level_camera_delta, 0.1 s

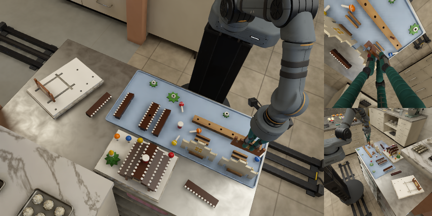R 391 878 397, -1 100 0, 42 0 91, 14. Base. Camera 1008, 7 85 52, 100 -8 0

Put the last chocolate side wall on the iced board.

R500500500500500500495 B499488500
